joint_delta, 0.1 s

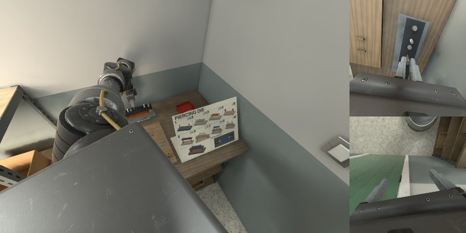R joints 120 43 -113 103 -84 21 147, 511 -342 439, 0 0 -100, 0 100 0, 110. L joints 55 66 -83 18 -68 20 29, 312 806 142, 1 0 -100, 26 97 0, 11. Torso joints 939. Base. Head 52 48. Camera 98 62 803, 42 53 -74, 78 -62 0

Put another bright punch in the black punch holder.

R501501500501500500500500 L489502526508500477499489 B500500500
